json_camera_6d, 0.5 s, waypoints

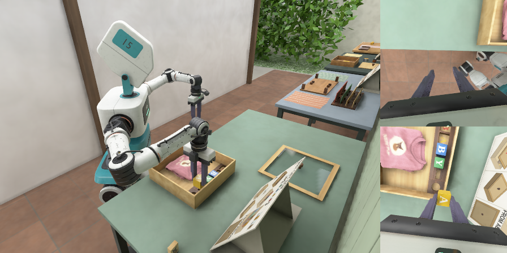R 39 229 948, 2 88 47, 78 28 -57, 39. L 41 -56 1479, 2 88 48, -53 42 -74, 60. Base. Camera 801, -3 -88 -48
{"right": {"position": [0.039, 0.229, 0.948], "rotation": [0.631, -0.379, 0.676, 0.775, 0.281, -0.566], "gripper": 0.039}, "left": {"position": [0.041, -0.056, 1.479], "rotation": [0.849, 0.238, -0.472, -0.528, 0.417, -0.739], "gripper": 0.060}, "base": [0.000, 0.000, 0.000]}

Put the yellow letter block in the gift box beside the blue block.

{"right": {"position": [0.133, 0.171, 1.104], "rotation": [0.661, -0.368, 0.654, 0.750, 0.297, -0.591], "gripper": 0.029}, "left": {"position": [0.041, -0.056, 1.479], "rotation": [0.849, 0.238, -0.473, -0.529, 0.416, -0.740], "gripper": 0.060}, "base": [0.000, 0.000, 0.000]}
